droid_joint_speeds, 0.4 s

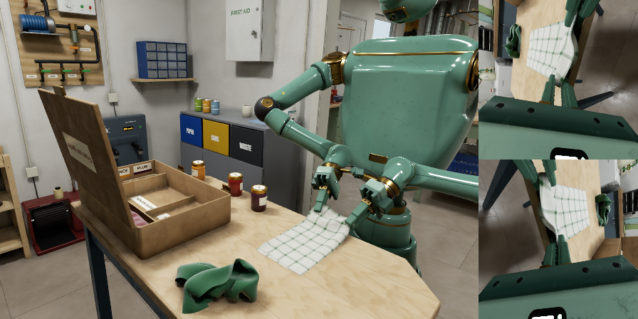R joints 69 24 -124 118 18 -96 60, 397 -48 34, 78 24 -58, 60 0 80, 2. L joints 20 31 -69 118 0 -77 6, 399 56 32, 78 -24 -58, -60 0 -80, 13. Torso joints 388. Base. Camera 1127 390 438, -65 -70 -30, -73 68 1

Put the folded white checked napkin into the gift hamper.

[0.18, 0.06, 0.10, 0.16, 0.31, 0.09, -0.13, 1.00, 0.08, -0.01, 0.15, 0.17, 0.50, -0.28, -0.13, 0.94, 0.001, 0.000, 0.000, 0.000]
